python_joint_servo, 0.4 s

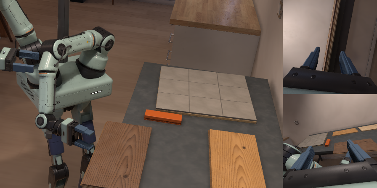R joints 11 -14 -48 132 55 92 43, 218 -273 276, 57 82 -7, 82 -57 -5, 94. L joints -73 94 -30 80 99 -72 64, 438 -149 8, 92 40 0, 0 0 -100, 56. Torso joints 340. Camera 1581 -835 968, -68 55 -49, 59 80 8
right.servo_j([0.187, -0.240, -0.842, 2.309, 0.959, 1.606, 0.742])
right.gripper.move(0.094)
left.servo_j([-1.280, 1.637, -0.522, 1.399, 1.722, -1.262, 1.114])
left.gripper.move(0.056)
torso.move(0.340)

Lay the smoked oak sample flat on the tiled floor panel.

left.servo_j([-1.201, 1.653, -0.562, 1.342, 1.674, -1.216, 1.105])
